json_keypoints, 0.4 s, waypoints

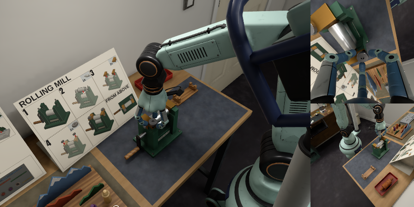R 360 101 180, 0 0 -100, -38 92 0, 35, tips 0 -26 147, 22 13 146, -22 13 147. Base. Camera 47 519 820, 40 -56 -73, -81 -59 0
{"arm": {"points": [359.5, 100.1, 299.8, 370.4, 75.3, 179.7, 349.5, 126.1, 179.9], "thumb": [0.0, -25.5, 146.9], "index": [22.1, 13.0, 146.4], "middle": [-21.9, 12.6, 146.6]}, "base": [0.0, 0.0, 0.000]}

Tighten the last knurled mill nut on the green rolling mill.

{"arm": {"points": [359.3, 100.2, 300.0, 367.8, 79.8, 179.9, 351.8, 121.7, 180.0], "thumb": [0.0, -19.5, 146.9], "index": [18.1, 11.0, 146.4], "middle": [-17.9, 10.5, 146.6]}, "base": [-0.2, -0.1, 0.000]}
